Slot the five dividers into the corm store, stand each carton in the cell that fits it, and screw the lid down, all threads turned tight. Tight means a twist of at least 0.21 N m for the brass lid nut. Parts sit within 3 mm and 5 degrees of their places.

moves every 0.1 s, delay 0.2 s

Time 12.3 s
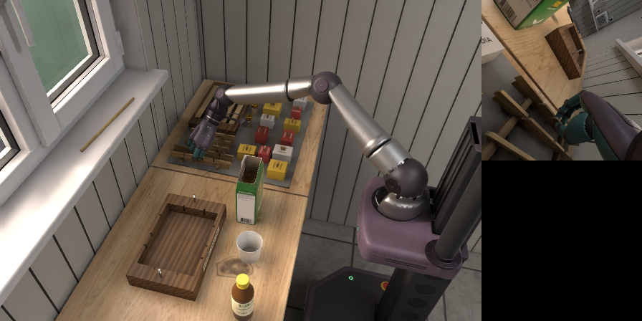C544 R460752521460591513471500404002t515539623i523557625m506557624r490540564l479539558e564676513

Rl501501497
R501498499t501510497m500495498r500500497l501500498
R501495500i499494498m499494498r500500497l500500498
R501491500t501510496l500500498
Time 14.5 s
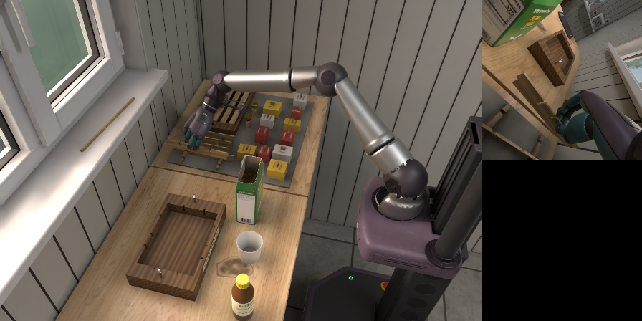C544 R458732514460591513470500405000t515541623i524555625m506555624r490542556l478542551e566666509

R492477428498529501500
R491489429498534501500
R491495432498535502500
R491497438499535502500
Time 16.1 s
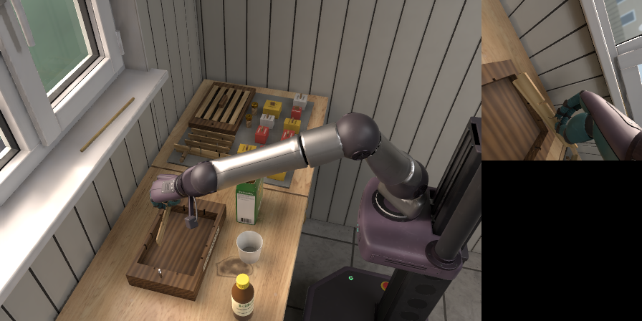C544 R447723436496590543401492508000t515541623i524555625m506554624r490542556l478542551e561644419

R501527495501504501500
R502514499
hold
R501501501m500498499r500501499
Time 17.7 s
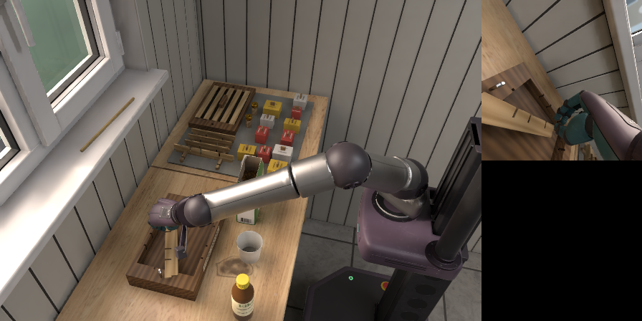C544 R446736430500591541402492518011t515534624i524561626m506560625r490540565l478539559e555655408

R503506493480489494500
R503505492480489493500m500507500
R504506492479489493500
R504506491479489492500
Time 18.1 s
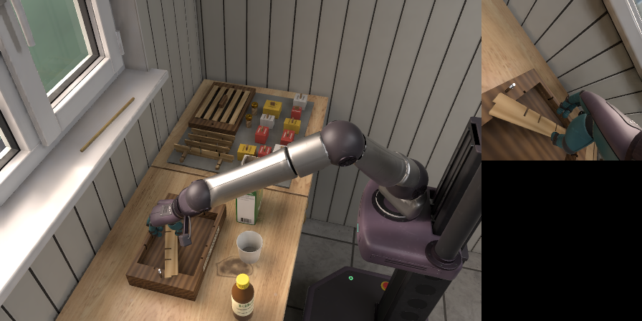C544 R447739426502598521400501508038t515521624i523574626m506574625r490540566l478539559e554649420

R503506492480489492500
R502506492481489491500
R502506493484491492500t500499500m500501500
R502508494487493493500
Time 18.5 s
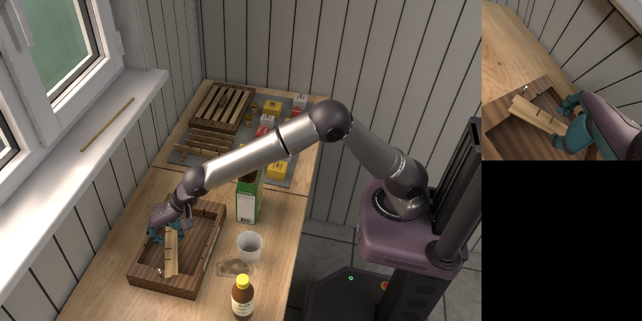C544 R448741423510600499401510494041t515519624i523575626m506575625r490540566l478539559e550648437

R501509495490495495500
R501513495
R501515496
R501517496
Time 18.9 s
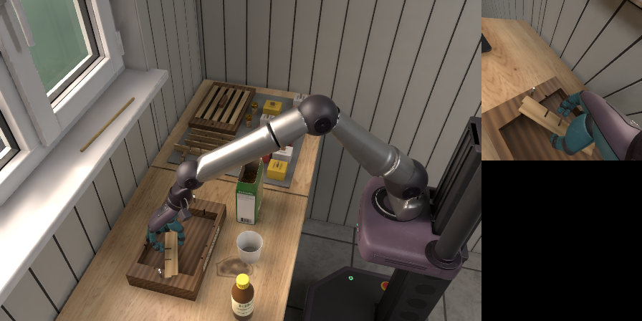C544 R448744420518597486403516484042t515518624i523575626m506576625r490540566l478539559e545652448

R501514497
R501509498
Rt500501500i500498500
R502501501t501506499i500496499m500497499r500500499
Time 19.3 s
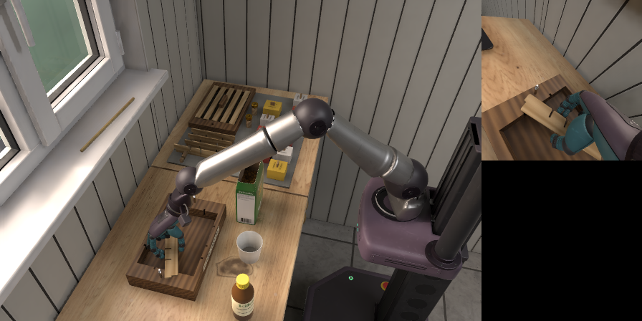C544 R448749418519597485403516484042t515518624i523575626m506576625r490540566l478539559e543655449

R503500501t500505500i500494500m500495500r500499500
R504500501r500499500
Rt500502501i500496500m500496501r500500501
R504499501t500503500i500496499m500496500
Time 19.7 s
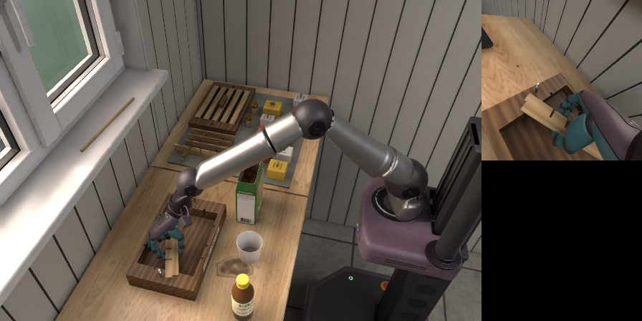C544 R449750418519597485403516484033t515523624i523570625m506572625r490540566l478539559e543655449

Rt500504500i500496500m500495500
R502496501t500505500m500495500
R500494501i500496500m500495500
R499492502t500504500i500496500m500496500
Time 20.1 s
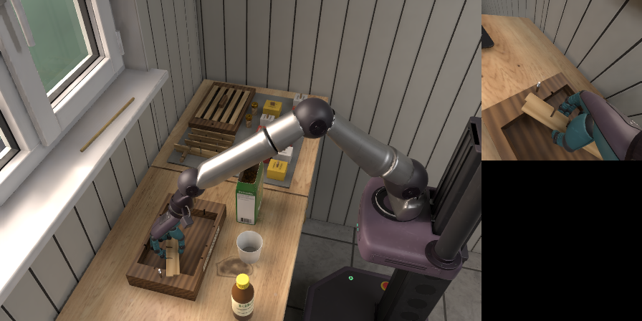C544 R449750418519597485403516484026t515526624i523566625m506567625r490540567l478539559e543655449

R499491502t500505500i500494500m500495500
R500491502m500495500
R501491502t500504500i500495500m500495500
R502491502t500504500
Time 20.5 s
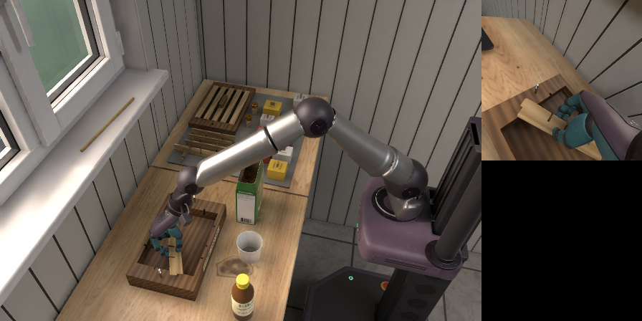C544 R449748419519597485403516484015t515531624i523561626m506561625r490540567l478539559e544654449

R503491503t500505500i500497500m500497500
R505492503t500501499m500499499r500500499
R506493503t500505499i500496499m500496499r500500498l501500499
R507494502t500504500i500494500m500495500r500500499l501500500
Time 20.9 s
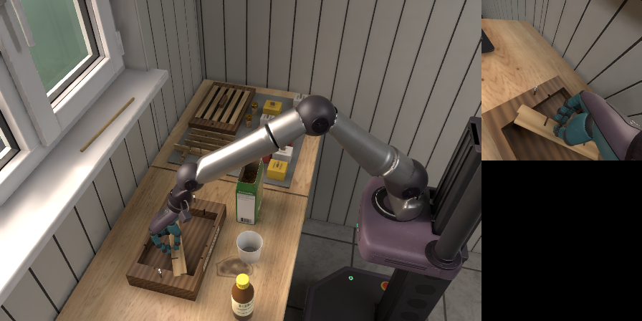C544 R449745419519597485403516484006t515536624i523557626m506557625r490540567l478539559e545653449

R506494501t500503501m500496501
R505496501t500503501m500496501r500500501l500500501
R503496501t500503500i500498499m500499500
R502493501t500506498i499496498m500497498r500500499l500501500
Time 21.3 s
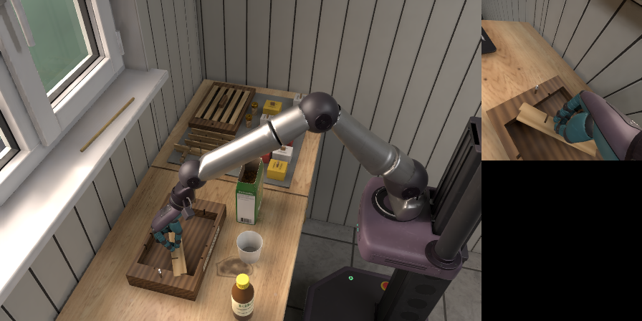C544 R451744420519597485403516484000t515539625i524551626m506552626r490540566l479539559e546651450

R502489501501499501500t501510496i499495498m500495497r500500497l500500498
R502487501502499503500t501515494i498493497m499492496l501500497
R503488500503499505500m499493497r500500497l501500497
R502489500504500506500t501513495r500500497l501501497
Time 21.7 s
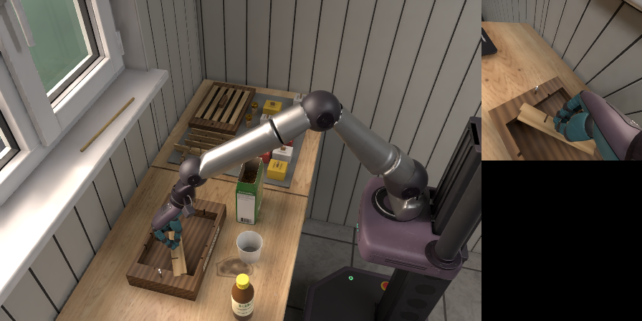C544 R451741420518597485403516483000t515542624i524550625m506550625r490540564l479539558e547650450

R502490500504500506500r500500497
R502491501505500506500r500500497l500500498
R503492500504499505500r500500497l500500498
R503492499504499505500l500500498
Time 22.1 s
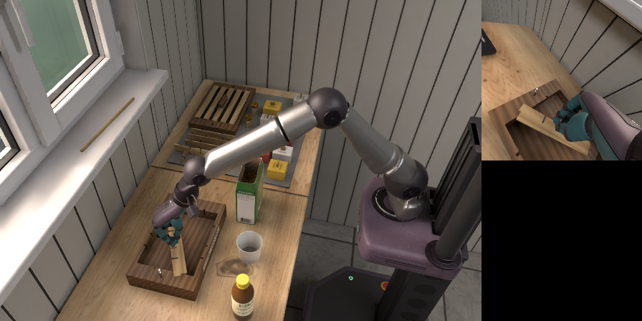C544 R451739420513599489402511484000t515543624i523550625m506549625r490540561l479540555e550647448

R502492500504499506500r500501498l500501498
R501491500505500506500r500501498l500501498
R502492500504500506500
R502491500504500505500r499501499l500501499
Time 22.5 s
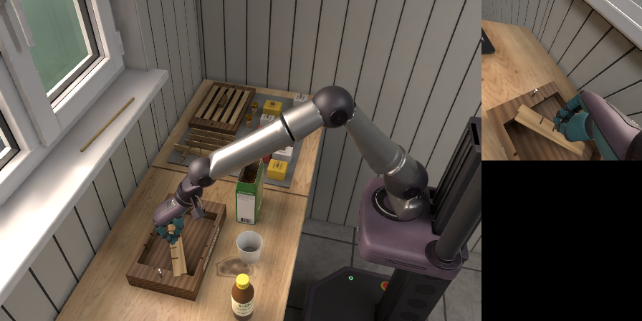C544 R451736420506600495402505483000t515543624i523550625m506549625r490540558l479540553e553644445

R502493500503500504500l500501499
Rr499502499
hold
hold
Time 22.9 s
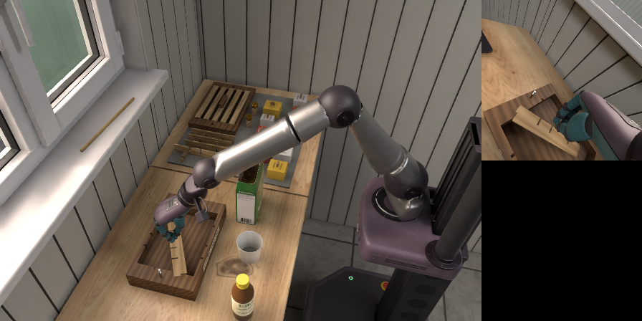C544 R451733420500600499401500483000t515543624i523550625m506549625r490541557l478542551e556642442

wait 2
R501501500500499498500t501511496i499495498m500496498
R500502500500498495500t501500499i500504500m501505500r500499502l500499501
R497506500499498490500t500486501i502514501m501513501r500498506l501498505
R494509499498498486500t500479501i501517501m500516501r500498509l501498508
R493512499498497482500i500517500m500518501
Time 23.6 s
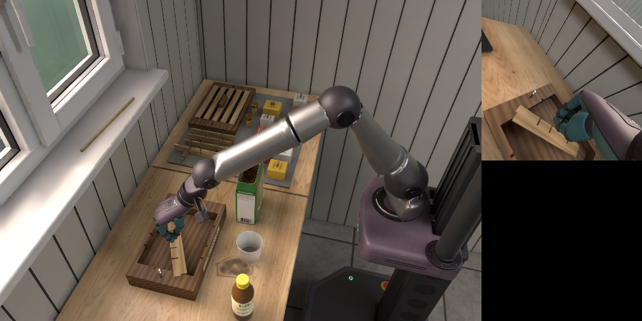C544 R451734420502600500402502482000t515543624i524551625m506550625r490542556l478542551e555642442

R493513499498496480500l500499504
R493513499498496478500r500500502
R493513499499496478500t500499500
R492513499499496479500
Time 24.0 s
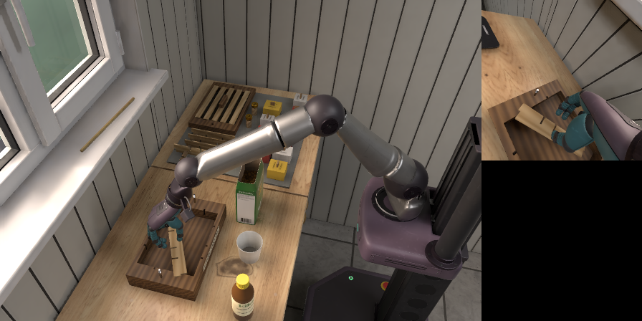C544 R449737419521598498404520479031t515523625i524569625m506570626r490540565l479539559e547651444

R493512499500497482500
R495509499500497486500
R498506500500498490500
R500503500500499494500
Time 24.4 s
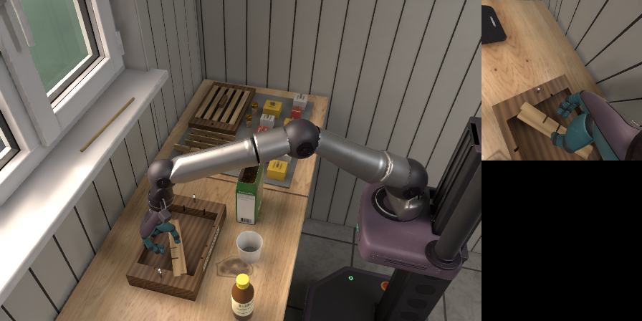C544 R447742418544590498413542475034t515522625i524571625m506572626r490540566l478539559e535669443

hold
hold
hold
hold
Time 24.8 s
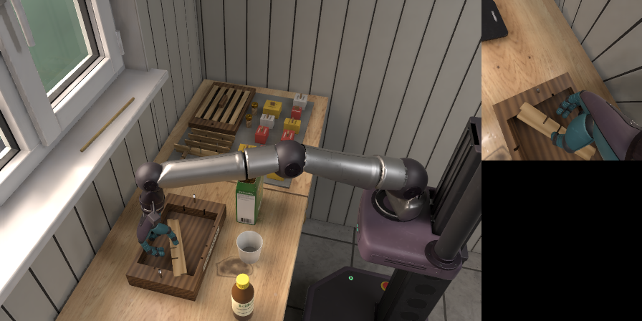C544 R446743418552585499418550473034t515522625i524571625m506572626r490540566l478539559e530682441

hold
hold
R503499502
hold
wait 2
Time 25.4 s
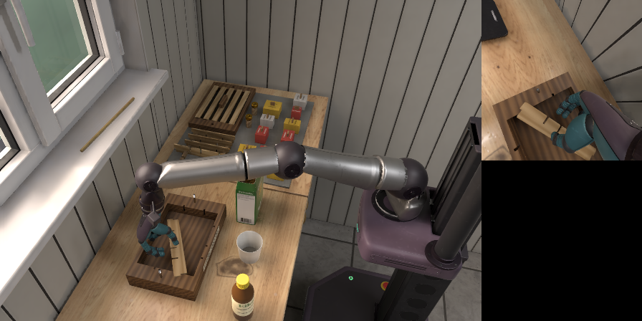C544 R447744418552585499418550473034t515522625i524571625m506572626r490540566l478539559e530682441

hold
R504504501499500498500
R507509501498500497500
R509514501498499496500
R510515500
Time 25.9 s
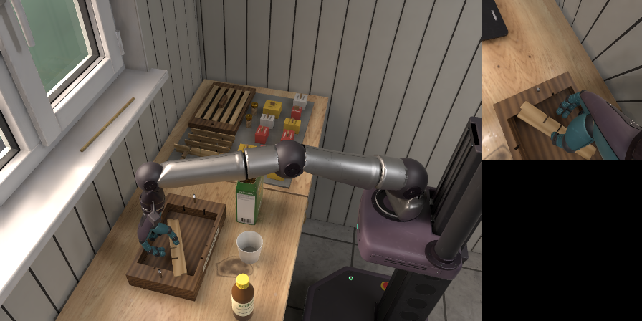C544 R447744418553585499418551473034t515522625i524571625m506572626r490540566l478539559e530682441

R511513500
R511510500
R509506501
hold
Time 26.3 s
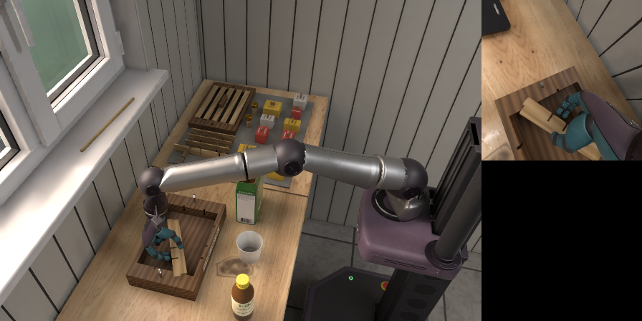C544 R450749418556583498420553472034t515522625i524571625m506572626r490540566l478539559e530681442

hold
R502499501
hold
Rt500506500i500496500m500494500
hold
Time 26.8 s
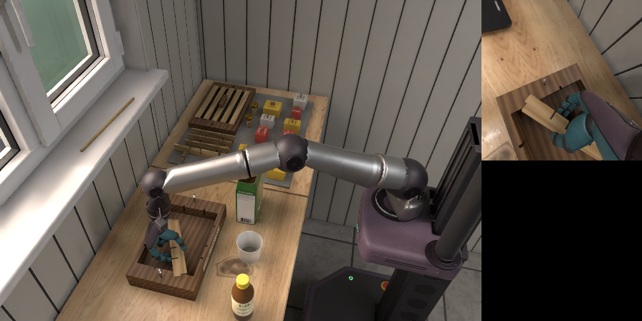C544 R451751418555583498420553472034t515522625i524571625m506572626r490540566l478539559e531678443

Rt500506500i500496500m500494500
Rt500505500i500495500m500494500
Rt500505500m500494500
Rt500505500i500495500m500494500
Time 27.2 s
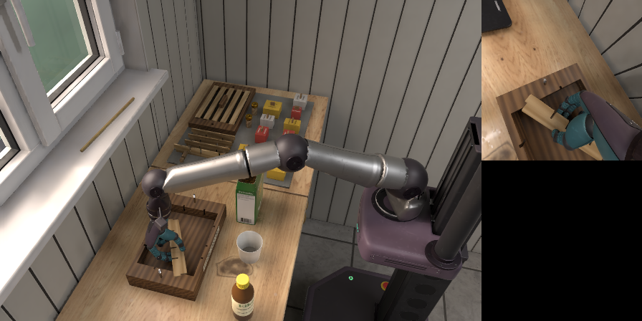C544 R451750418555583498420553472024t515527625i524567625m506566626r490540566l478539559e531678443

Rt500505500i500495500m500494500
Rt500505500i500495500m500494500
Rt500505500i500495500m500494499
Rt500500499i500495500m500493499
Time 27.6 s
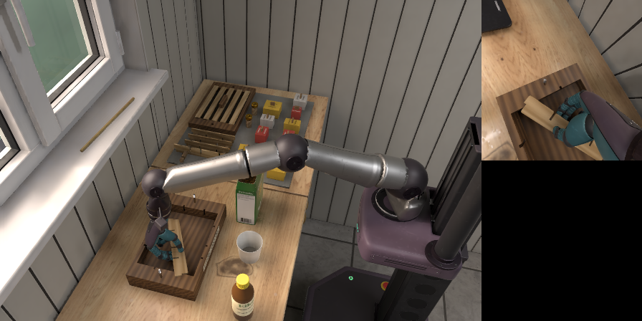C544 R451750418555583498420553472012t515533625i524562625m506559626r490540566l478539559e531678443

Rt500500499i500495500m500499499
Ri500495500
Ri500496500m500499500
Rt500507499i499498499m500496499r500500499
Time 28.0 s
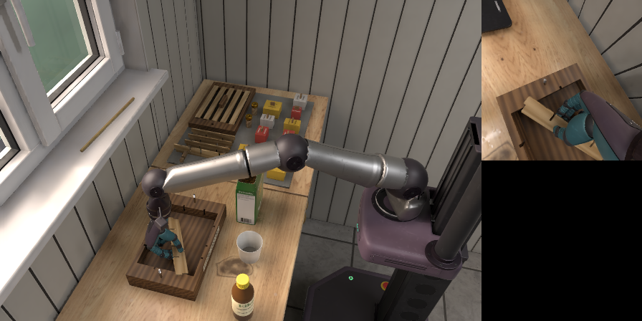C544 R451750418555583498420553472006t515533625i524556626m507553626r490540566l478539559e531678443

Rt501513497i498497498m499493498r500500497l501501498
Rt502516495i498496497m499493496
Rr500500497l501501497
R502495500i499495498m500492496r500500497
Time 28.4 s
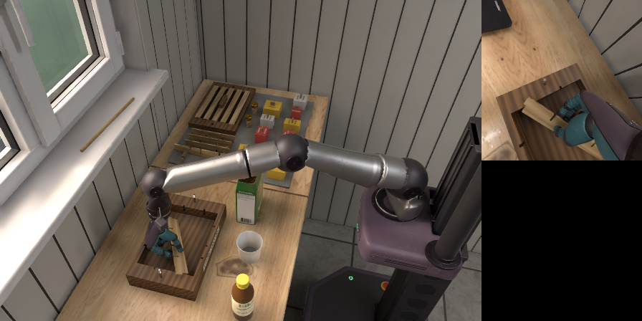C544 R451750418555583498420553472002t515535624i523553625m506552625r490540565l478539559e531678443

R502491500l500500498
R502488501499501501500r500500497l500500498
R502487501499501503500l500500498
R502489502500501505500r500501497l500501498
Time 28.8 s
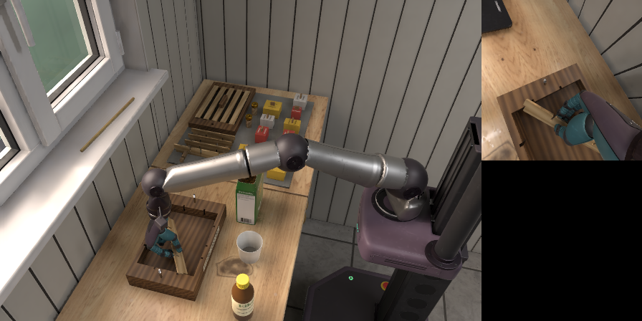C544 R452749418555583498420553472000t515537624i523552624m507552625r490540562l479540556e531678443

R503490501500501507500
R503492501500501508500t501513496r500501497l500501498
R503493501500502508500
R503494501500502508500
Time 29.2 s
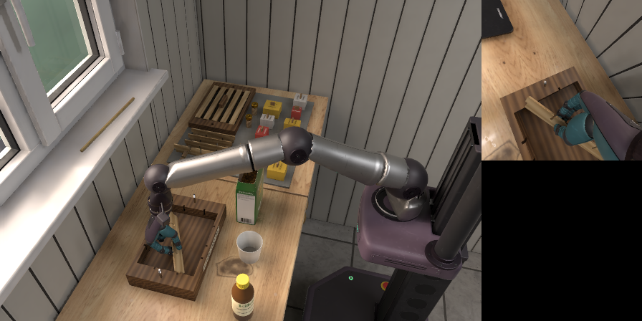C544 R452746418552586497417549472000t516537624i523552624m507551625r490541559l478541553e533672444

R503494501501502508500i499496499r500501499l500501499
R504494501501501509500
R504494501501501509500
R504495500500501509500
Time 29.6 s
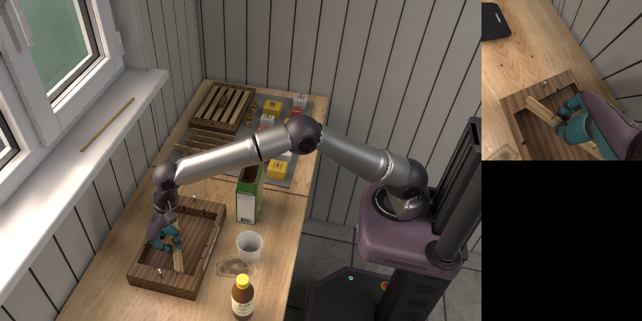C544 R452744418544590497413541474000t516537624i523553625m507551625r490541557l478541552e537664445

R503495501500501508500
R503495501500501508500
R503494501501501508500
R504494500501502509500t500512496m498492496r500501499
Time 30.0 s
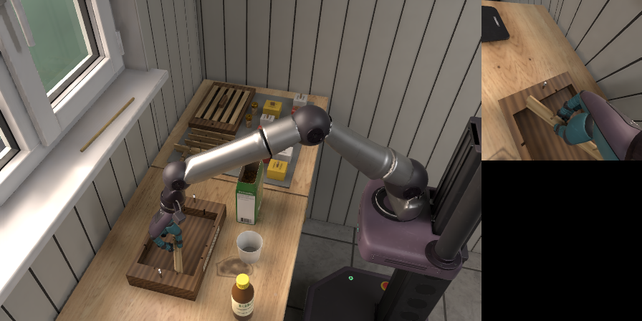C544 R452743418534594497409532476000t516538624i523553625m507551625r490542556l478542551e542657445

R504495500501502509500
R503495500500502509500
R503494501500501508500
R503494501501501508500
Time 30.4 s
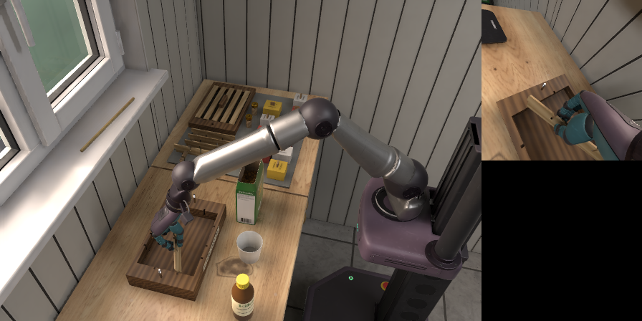C544 R453742418526596497406525477000t515537624i523553625m507551625r490542556l478542551e546651445

R503494501501501508500
R503495501501501508500
R503495501501501508500
R503495500501501509500
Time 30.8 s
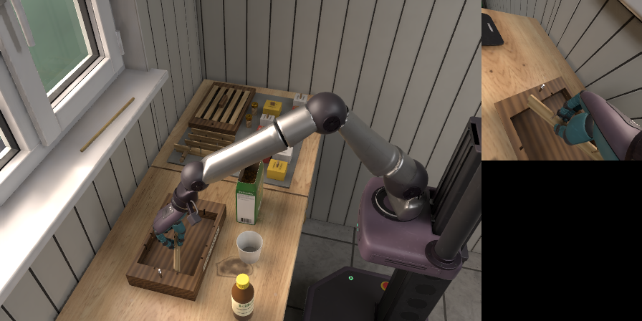C544 R453740418517599498404516479000t515537624i523553625m506551625r490543556l478542551e550647444

R503495500501502509500
R503495500501502508500t499512496m500493497
R503495500501501506500
R502496500501500504500
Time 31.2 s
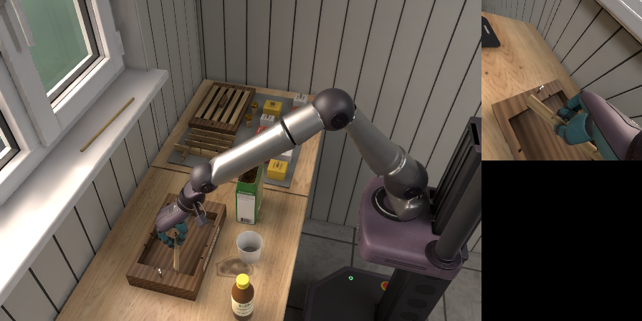C544 R453739418506600499402506480000t515537624i523553625m506551625r490543556l478542551e553644443

hold
hold
hold
hold
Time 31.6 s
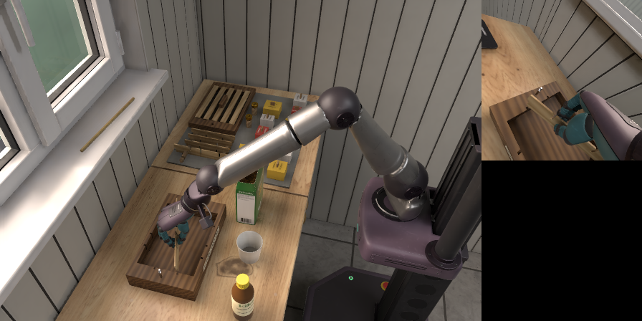C544 R453738418500600500402500481000t515537624i523553625m507551625r490543556l478542551e555642442

R499500503499503501500
R495500506499507502500
R490502509499512504500
R486502512499517505500
R484502513499519506500
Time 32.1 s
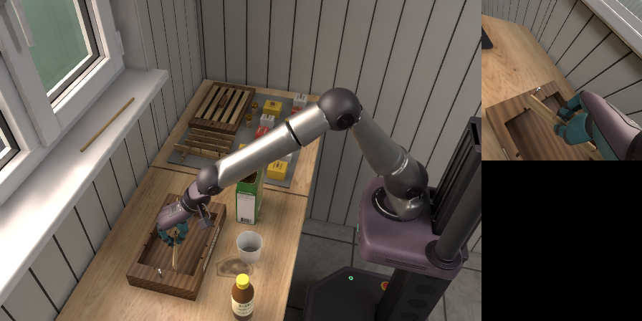C544 R452738419499600499401499486000t515537624i523553625m507551625r490543556l478542551e555642441

R484501513499520506500
R487500511499517505500
R490500509499512504500
R494500506500507503500
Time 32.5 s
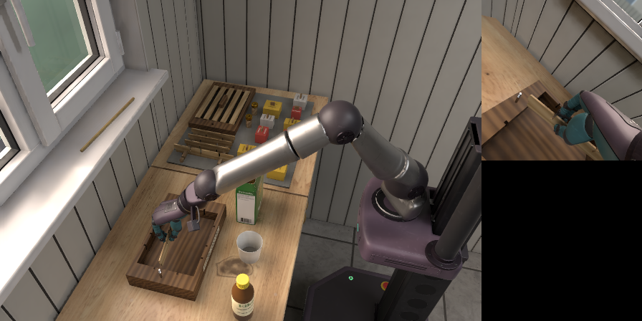C544 R446739423493600499401493507000t515537624i523553625m507551625r490543556l478542551e554645432

hold
R501500501
hold
Rt498512495i500496498m498492495
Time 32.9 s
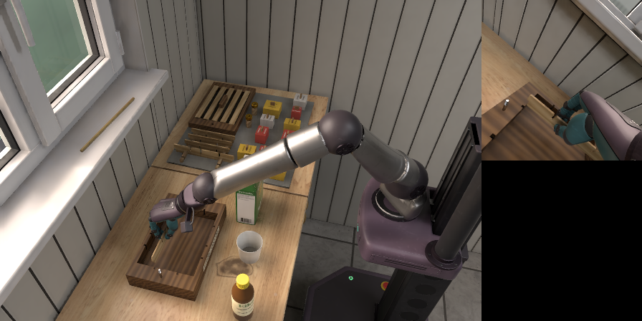C544 R444740425490599499402490516000t515537624i523553625m507551625r490543556l478542551e554647426

hold
hold
Rm500494497
hold
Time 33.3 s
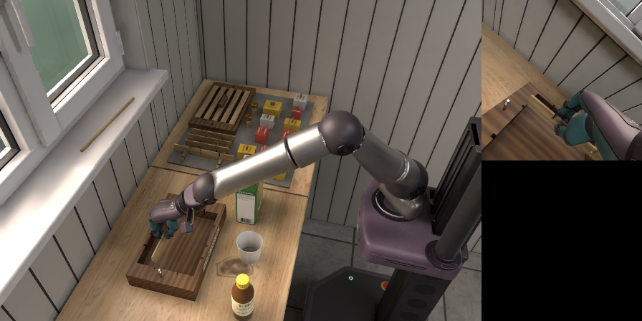C544 R444740425490599500402490515000t514537624i524553625m505550624r490543556l478542551e554647425

hold
hold
hold
hold
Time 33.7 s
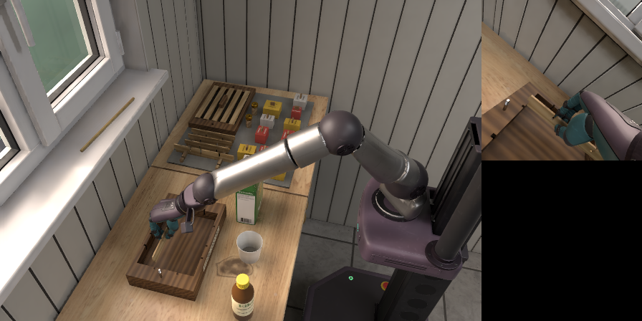C544 R444740425490599500402490515000t514537624i524553625m506551625r490543556l478542551e554647425

R500503500500501499500
R500508500500501498500
R500513499
R500514500
R501514500501500499500
R501512501
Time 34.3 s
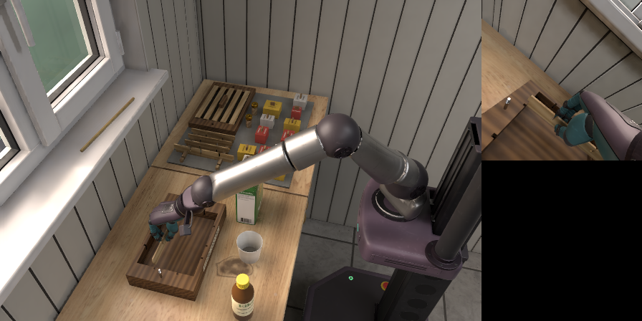C544 R444743425492600500402492516000t514537624i524553625m506551625r490543556l478542551e553648425

R501508500
R501504501
hold
hold
